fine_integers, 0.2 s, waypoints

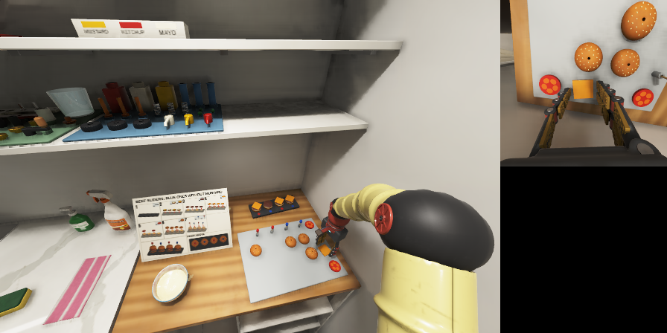R 485 -191 40, 2 -5 -100, 93 38 0, 56. Base. Camera 64 186 807, 82 -3 -57, -4 -100 0
48473,-19070,4040,17283,25706,-419,5642,0,0,0

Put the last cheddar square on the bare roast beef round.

48498,-19107,2968,17247,25748,-495,5642,12,-90,-2
